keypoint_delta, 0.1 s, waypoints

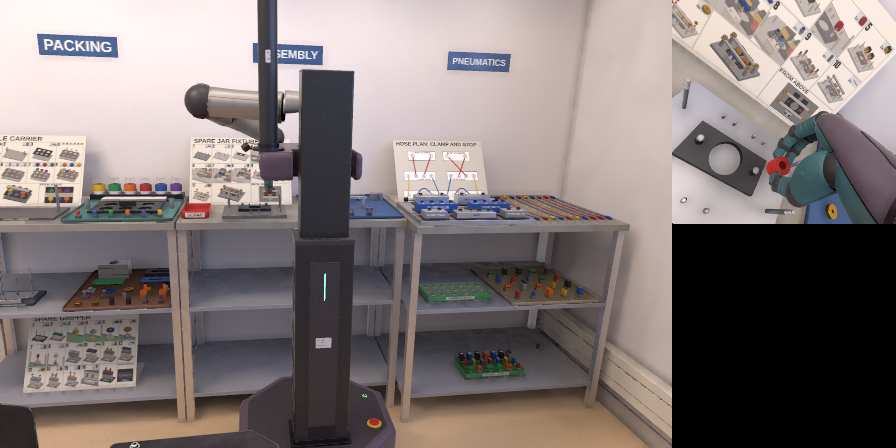R -249 373 1936, 0 100 0, -16 0 99, 15, tips 15 31 124, 23 61 125, 6 61 125, -10 43 56, -22 42 51. Base. Camera 472, 1 25 97, 100 -3 0

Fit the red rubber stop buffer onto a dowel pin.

R489524498498501515503501485t499510497i500493498m500495498r500499500l501500500 B501500501
